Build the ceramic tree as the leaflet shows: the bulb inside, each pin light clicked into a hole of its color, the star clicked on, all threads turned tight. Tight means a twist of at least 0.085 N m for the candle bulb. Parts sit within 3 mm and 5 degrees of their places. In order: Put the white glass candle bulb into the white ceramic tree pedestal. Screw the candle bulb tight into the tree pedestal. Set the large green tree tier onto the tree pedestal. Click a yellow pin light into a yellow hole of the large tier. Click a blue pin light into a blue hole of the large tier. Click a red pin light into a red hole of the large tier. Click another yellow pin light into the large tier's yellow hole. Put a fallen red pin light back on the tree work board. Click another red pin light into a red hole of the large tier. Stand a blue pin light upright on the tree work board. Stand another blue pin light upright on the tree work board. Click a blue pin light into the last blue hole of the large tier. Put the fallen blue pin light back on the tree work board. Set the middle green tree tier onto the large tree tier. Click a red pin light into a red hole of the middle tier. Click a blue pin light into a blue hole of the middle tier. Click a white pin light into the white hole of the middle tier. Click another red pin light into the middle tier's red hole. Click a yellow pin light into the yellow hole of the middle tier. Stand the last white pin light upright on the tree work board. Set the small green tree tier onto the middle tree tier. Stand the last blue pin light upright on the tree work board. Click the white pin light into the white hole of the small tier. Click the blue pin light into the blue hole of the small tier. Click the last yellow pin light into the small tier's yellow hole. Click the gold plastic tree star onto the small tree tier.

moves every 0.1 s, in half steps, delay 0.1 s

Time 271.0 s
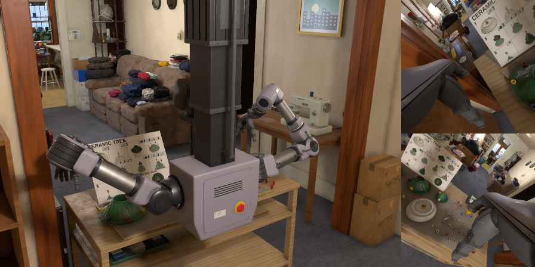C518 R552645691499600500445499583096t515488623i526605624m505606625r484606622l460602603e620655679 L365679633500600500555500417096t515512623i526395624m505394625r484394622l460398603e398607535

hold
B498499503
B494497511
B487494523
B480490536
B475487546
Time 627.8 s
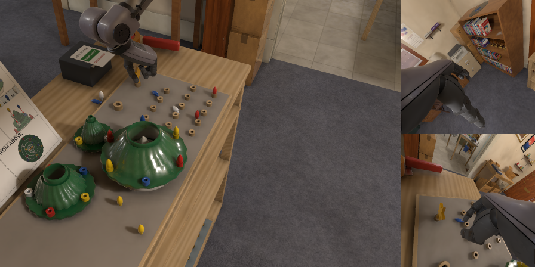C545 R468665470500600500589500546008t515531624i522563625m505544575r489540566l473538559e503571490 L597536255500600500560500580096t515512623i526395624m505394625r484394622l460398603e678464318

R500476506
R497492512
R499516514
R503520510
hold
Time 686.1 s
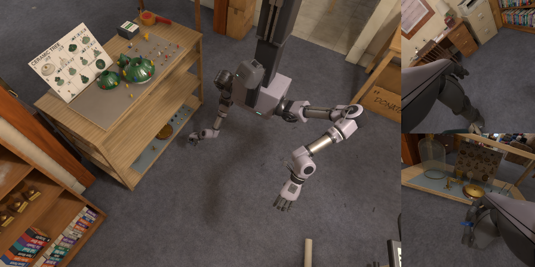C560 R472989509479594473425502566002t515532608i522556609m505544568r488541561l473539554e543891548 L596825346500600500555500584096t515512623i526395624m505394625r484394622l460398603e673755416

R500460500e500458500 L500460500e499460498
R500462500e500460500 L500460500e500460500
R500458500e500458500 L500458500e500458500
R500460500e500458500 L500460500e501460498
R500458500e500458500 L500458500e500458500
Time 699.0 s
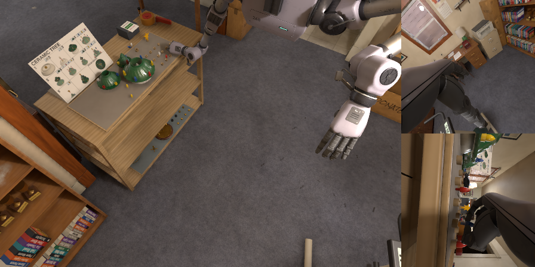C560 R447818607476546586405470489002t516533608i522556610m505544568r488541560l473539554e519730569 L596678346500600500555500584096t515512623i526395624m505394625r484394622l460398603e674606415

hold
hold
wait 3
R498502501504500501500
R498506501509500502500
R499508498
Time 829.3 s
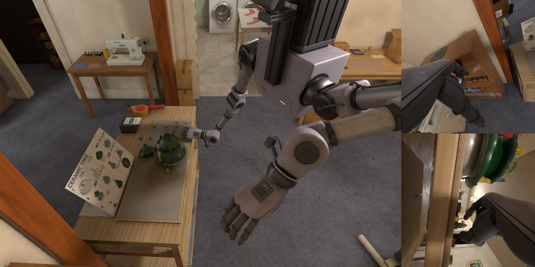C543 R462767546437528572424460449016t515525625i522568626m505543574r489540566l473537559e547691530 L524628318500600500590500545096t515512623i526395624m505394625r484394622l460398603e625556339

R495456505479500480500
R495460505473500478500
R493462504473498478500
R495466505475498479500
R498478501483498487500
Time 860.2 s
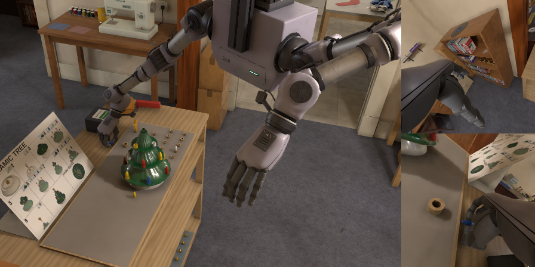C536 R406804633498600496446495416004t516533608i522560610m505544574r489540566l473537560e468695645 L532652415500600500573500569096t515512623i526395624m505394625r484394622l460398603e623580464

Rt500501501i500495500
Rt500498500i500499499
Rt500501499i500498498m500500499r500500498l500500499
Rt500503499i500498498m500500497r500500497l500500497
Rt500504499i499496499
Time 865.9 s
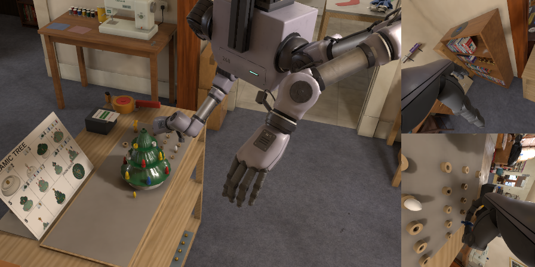C536 R471785643511560579402519499001t515534607i522557611m505545564r488542558l472539552e542701643 L532652415500600500573500569096t515512623i526395624m505394625r484394622l460398603e623580464

R552500510490486538500
R550500510486486537500
R548500508485486533500
R544500510485486529500
R534504509487488522500
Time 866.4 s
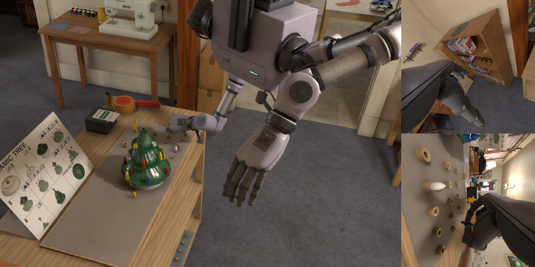C536 R483785644480566573402485487001t515534607i522556610m505545564r488542558l472539552e553692646 L532652415500600500573500569096t515512623i526395624m505394625r484394622l460398603e623580464

R522508507489492514500
R514512505494494508500
hold
hold
hold
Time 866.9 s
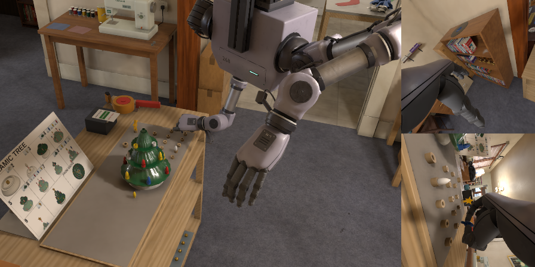C536 R488787645467568566406472482001t515534607i522556610m505545564r488542558l472539552e554690648 L532652415500600500573500569096t515512623i526395624m505394625r484394622l460398603e623580464

hold
hold
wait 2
R500506500512500504500
R502514498524502509500
R502518494528502511500
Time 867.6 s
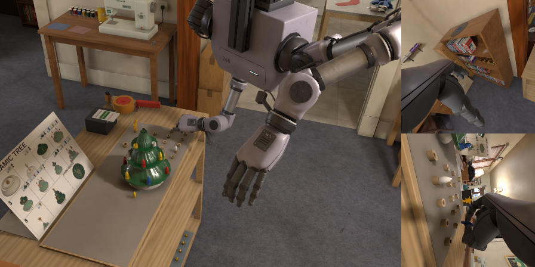C536 R488787646466564569406471481001t515534607i522556610m505545564r488542558l472539552e554691647 L532652415500600500573500569096t515512623i526395624m505394625r484394622l460398603e623580464

R502516494530502511500
R502516494528502511500
R502518494522502509500
R500516498514500505500
R500512500
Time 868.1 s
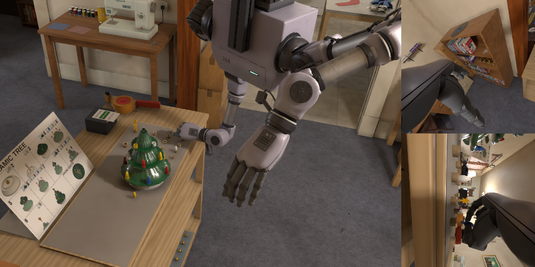C536 R488791645462542582409467474001t515534607i522556610m505545564r488542558l472539552e547703635 L532651415500600500573500569096t515512623i526395624m505394625r484394622l460398603e623580464

hold
Ri499495497
hold
hold
hold
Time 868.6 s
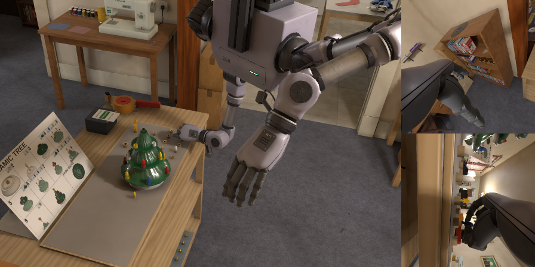C536 R488792645462542582409467474001t515534608i522556610m505545564r488542558l472539552e546704634 L532652415500600500573500569096t515512623i526395624m505394625r484394622l460398603e623580464

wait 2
R500506500504500502500
R500508498506500502500
R498508496508500502500
R500506498508502502500
R500506498
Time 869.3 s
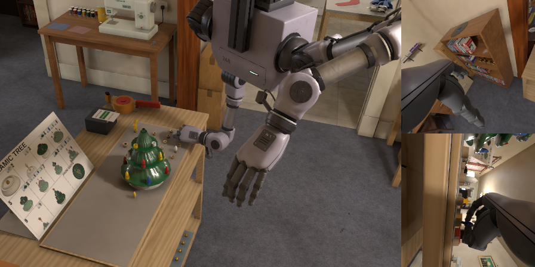C536 R488793645461538584410467473001t515534608i522556610m505545564r488542558l472539552e543706631 L532652415500600500573500569096t515512623i526395624m505394625r484394622l460398603e623580464

R500506498502500502500
hold
hold
hold
R500500498
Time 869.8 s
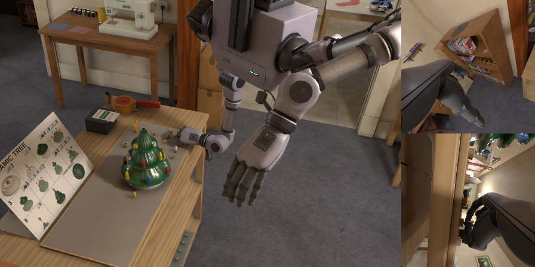C536 R488794644461536585410467472001t515534608i522556610m505545564r488542558l472539552e542707630 L532652415500600500573500569096t515512623i526395624m505394625r484394622l460398603e623580464

hold
R502502496
R502502496
R502502494
R502502494
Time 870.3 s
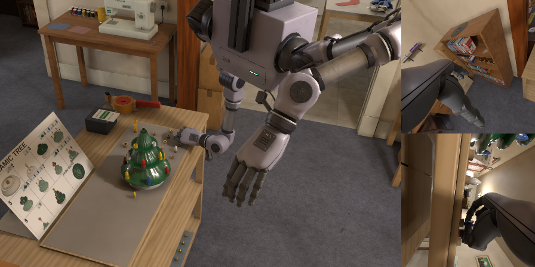C536 R489794644461536585410467473001t515534608i522556610m505545564r488542558l472539552e542707629 L532652415500600500573500569096t515512623i526395624m505394625r484394622l460398603e623580464

hold
hold
hold
Rt502503500i500497498
Rt501501500i500499499
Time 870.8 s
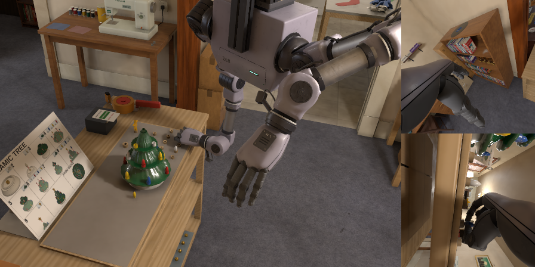C536 R489795643461536585410466473001t515534608i522556610m505545564r488542558l472539552e542708629 L532652415500600500573500569096t515512623i526395624m505394625r484394622l460398603e623580464

Rt500499500i500501500
hold
Rt500499499i500501500
Ri500501500
Rt500497500i500503500
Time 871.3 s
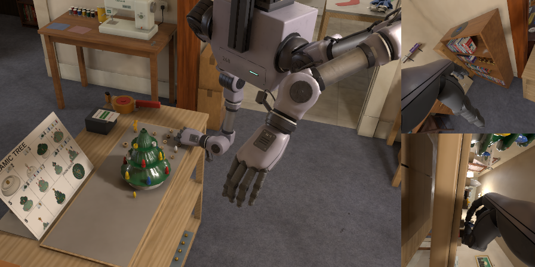C536 R489795643461536585410467473004t515532608i522557610m505545564r488542558l472539552e542708629 L532652415500600500573500569096t515512623i526395624m505394625r484394622l460398603e623580464

Rt500494500i501508499m500499503r500499502l500499502
Rt500492501i501510499m500499506r500499505l500499504
Rt500495501i501507500m500500506r500498506l500499505
Rm500500506r500499505l500499505
Rm500500504r500499504l500499504
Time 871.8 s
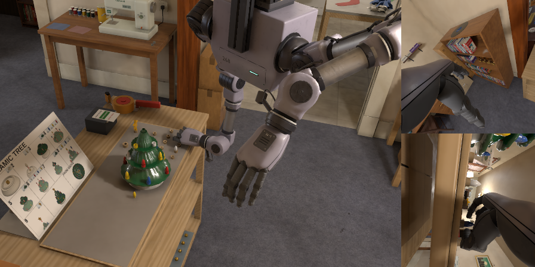C536 R489795643461536585410467473016t515525609i523567610m505544570r489540563l473538556e542708629 L532652415500600500573500569096t515512623i526395624m505394625r484394622l460398603e623580464

R500498500
R500486500m500500502
R500474500
R500460500492500496500
R498450500484500493500
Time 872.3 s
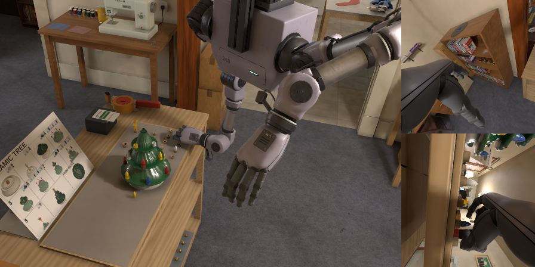C536 R489792643461536585410467473016t515525609i523567610m505544574r489540566l473537559e545706631 L532652415500600500573500569096t515512623i526395624m505394625r484394622l460398603e623580464

R500446504476500489500
R498450504472500489500
R498466502480498493500
hold
hold
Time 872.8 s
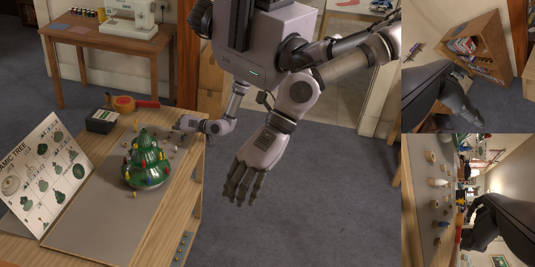C536 R489781643465555576407470479016t515525609i523567610m505544574r489540566l473537559e557692643 L532652415500600500573500569096t515512623i526395624m505394625r484394622l460398603e623580464

hold
R486486495t500502500i500499500
R469474487t501503499i500497499
R443484478t500501500i500499500
R425502471t501502499i500497499m500500499
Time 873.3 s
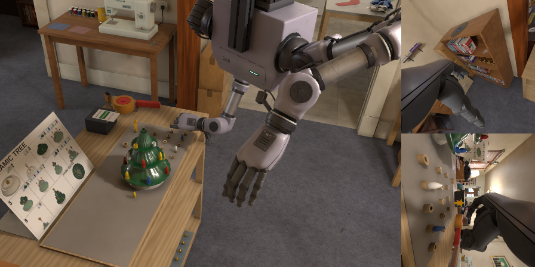C536 R485777641465555576407470479013t515527608i523566609m505544574r489540566l473537559e555693644 L532652415500600500573500569096t515512623i526395624m505394625r484394622l460398603e623580464

R421512471t500499500i500501500m500499500
R435512475t500499500m500499500
R463506486t500499500m500500501
R488502496
hold
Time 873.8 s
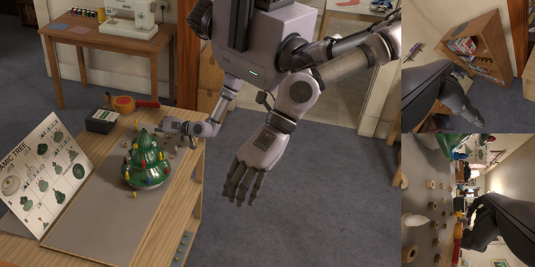C536 R469779635465554576407470479013t516526608i523566609m505543574r489540566l473537559e547699642 L532651415500600500573500569096t515512623i526395624m505394625r484394622l460398603e623580464

hold
B500501499
B497505497
B490513493
B483523487
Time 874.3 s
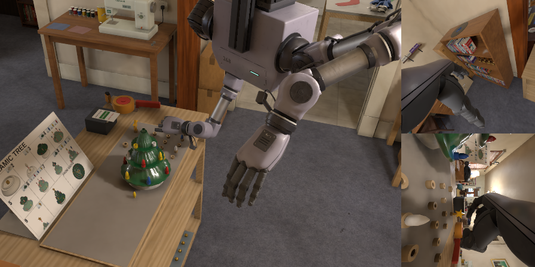C536 R472779636465554576407469479013t516527608i523566609m505543575r489540566l473537559e551699641 L533651414500600500573500568096t515512623i526395624m505394625r484394622l460398603e625579463

B476532482
B470540477
B466546474
B463550471
B461554469
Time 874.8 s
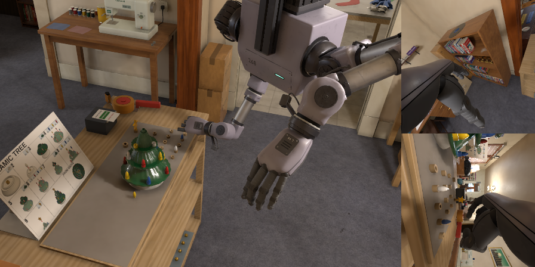C536 R500780637471554579406470486013t516527608i523566609m505543575r489540566l473537559e574699638 L545652412500600500578500562096t515512623i526395624m505394625r484394622l460398603e637579455

B460555468
B459555468
B461552470
B464549472
B470542476
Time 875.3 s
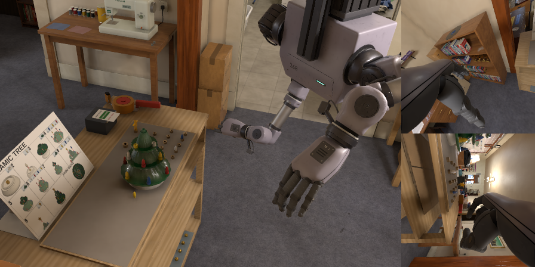C536 R546780635481555582405470498014t516527608i523566609m505543575r489540566l473537559e623699626 L563652407500600500585500552096t515512623i526395624m505394625r484394622l460398603e661579437

B474535480
B480526485
B487517490
hold
hold
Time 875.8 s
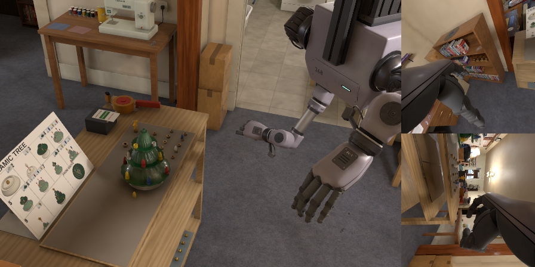C536 R564780633485554582405470502014t516527608i523566609m505543575r489540566l473537559e640699620 L570652404500600500588500548096t515512623i526395624m505394625r484394622l460398603e670580429

hold
hold
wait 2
Rt500500501i500501502
Rt499495507i500507509
Rt499482515i502521516
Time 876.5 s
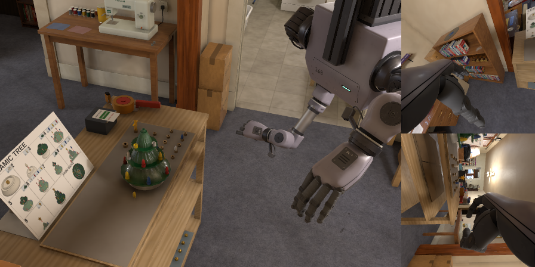C536 R564780633485554583405470502014t516526609i523567611m505543575r489540566l473537559e641699619 L570652404500600500588500548096t515512623i526395624m505394625r484394622l460398603e670580429

Rt500471515i503529514
Rt500467508i502526506
Ri502518499
hold
hold
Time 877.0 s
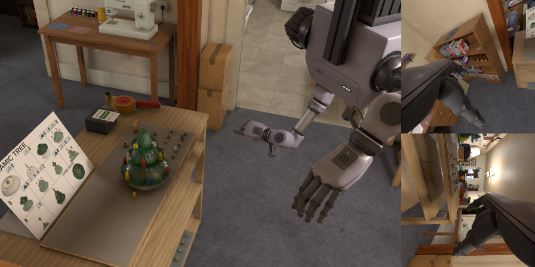C536 R564780633485554583405470502066t515492624i525601626m505543575r489540566l473537559e641699619 L570652404500600500588500548096t515512623i526395624m505394625r484394622l460398603e670580429

hold
hold
R474498497492510500500t500508501i499497501
R444498492484522499500t500511501i499493501
R414498487476534499500t500513501i499490501
R405500484470544499500t500512500i499490500
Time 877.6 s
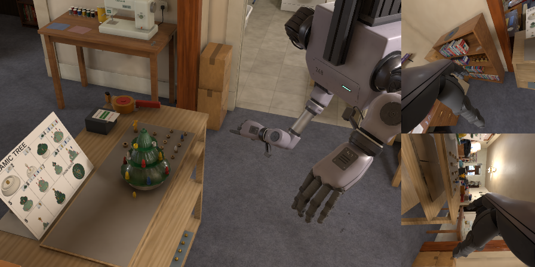C536 R557780632493560579406470514060t515497624i525600626m505543575r489540566l473537559e635704617 L570652404500600500588500548096t515512623i526395624m505394625r484394622l460398603e670580429

R399500484466548503500t500511500i499490500
R397500484464550505500t500511500i499490500
R397498484464552509500t500511500i499490500
R397498482466552511500t500512500i499489500
R400500486467552515500t500511500i499489500
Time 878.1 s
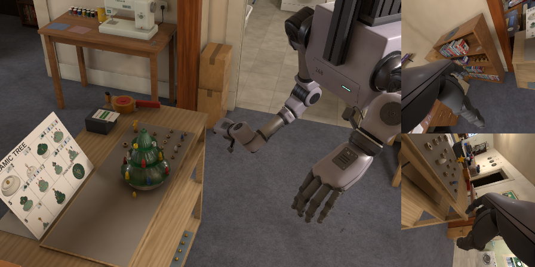C536 R532781627519582554423479560035t515514624i524584626m505543575r489540566l473537559e609714613 L570652404500600500588500548096t515512623i526395624m505394625r484394622l460398603e670580428

R398500488469552519500t500508500i499489500
R400502490471550521500t500507500i499489500
R402504488473550523500t500500499i499495499m500500499
R400504486475552527500t501515496i498482495m500500497r500500498l500501499
R407504484477550527500t500499500i500498500m500500499r500500501l500500501
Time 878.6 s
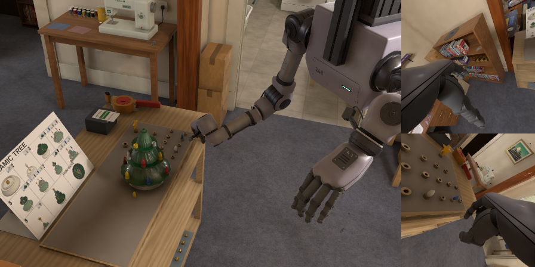C536 R509782623521595522458489590017t515524624i522569626m505544575r489540566l473537559e585716610 L570652404500600500588500548096t515512623i526395624m505394625r484394622l460398603e670580429

R415502485481546527500t500501501i500500501m500500501r500500501l500500501
R422502489485542527500t500504500i500497500m500500501r500500501l500499500
R444512492489530520500t502522493i498478491m500500497r500500497l500500498
R460518494493520514500t500499500i500501500m500500501r500501500l500501500
R482514497498510508500i501509503m500500501r500500501l500500501
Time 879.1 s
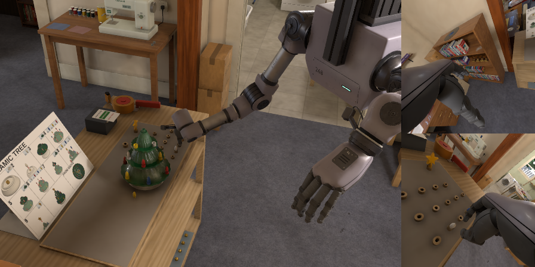C536 R486785619502600500499500600000t516539621i521552621m505544572r489540565l473537558e563712602 L569652404500600500588500548096t515512623i526395624m505394625r484394622l460398603e670580429

Rt499487504l500500501
hold
hold
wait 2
R498500502
hold
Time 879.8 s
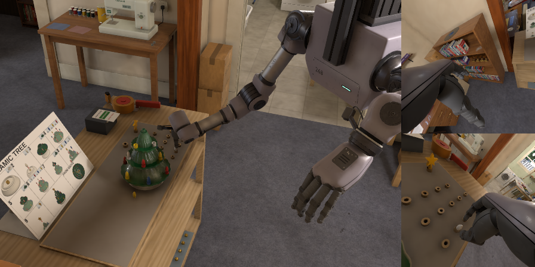C536 R485786618499600500502500600013t515527625i522566626m505544574r489540566l473538559e562712602 L570652404500600500588500548096t515512623i526395624m505394625r484394622l460398603e670580429

hold
hold
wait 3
R500512502
R502524504
R502528502
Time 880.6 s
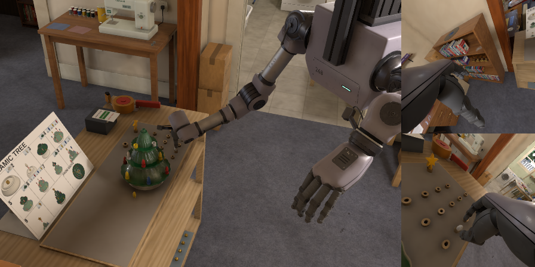C536 R484787619499600500502500600013t515527625i522566626m505544574r489540566l473537559e562711602 L570652404500600500588500548096t515512623i526395624m505394625r484394622l460398603e670580429

R502524500
R500520500
R500518500
hold
R500504498
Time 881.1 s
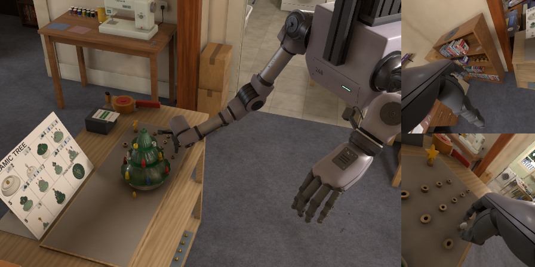C536 R485793619499600500502500600013t515527625i522566626m505544574r489540566l473538559e559711599 L570652404500600500588500548096t515512623i526395624m505394625r484394622l460398603e670580429

hold
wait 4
Rt500505500i499496500
Rt500506500i499494500
Rt500506500
Rt500506500i499494500
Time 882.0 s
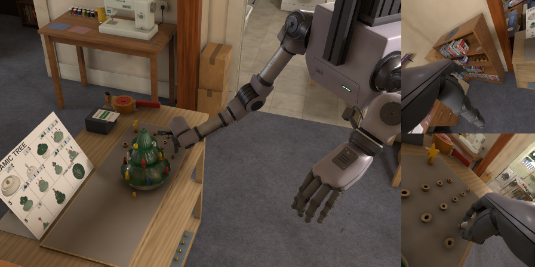C536 R485793619499600500502500600008t515530625i522563626m505544574r489540566l473538559e559711599 L570652404500600500588500548096t515512623i526395624m505394625r484394622l460398603e670580429

Rt500505500i499494500
Rt500505500i499494500
Rt501503499i500496499
Rt501508497i499492496m500500498r500500498l500500499
Rt502511496i499489495m500500497r500500497l500500497
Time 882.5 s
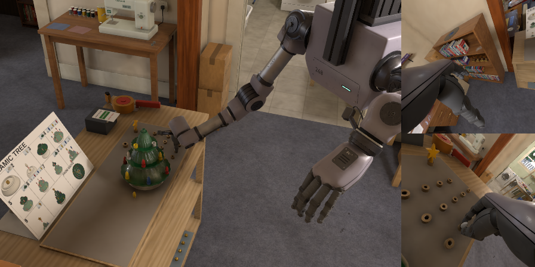C536 R485793619499600500502500600001t514534625i521557627m505544574r489540566l473538559e559711599 L570652404500600500588500548096t515512623i526395624m505394625r484394622l460398603e670580429

R500500500m500500497
Rt502511497i499489496m500500497r500500497
Rm500500497r500500497l500500498
Rt503511497m500500497l500500498
Rm500500497r500500497l500500498
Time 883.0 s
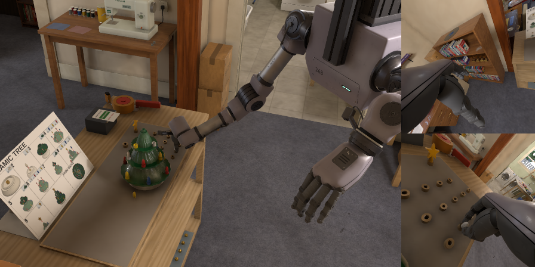C536 R485793619499600500502500600000t513535624i521556626m505544570r489540562l473538556e559711599 L570652404500600500588500548096t515512623i526395624m505394625r484394622l460398603e670580429

Rm500500497l500500498
R500494500m500500497r500501497l500501498
R498482500
R498470500m500500497r500501498l500501498
R500462500
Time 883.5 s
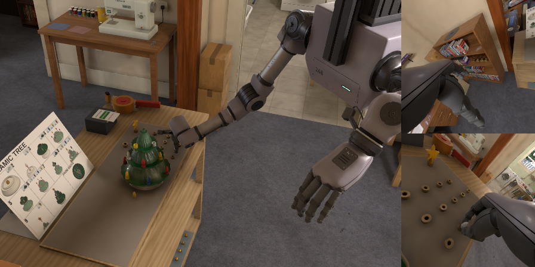C536 R485792619499600500502500600000t514535624i521557626m505544565r488541558l473538553e560711599 L570652404500600500588500548096t515512623i526395624m505394625r484394622l460398603e670580429

R502468500t504511497m500501498r500501498l500501499
R500482500
R500496500500502498500
Rr500501500l500501499
hold
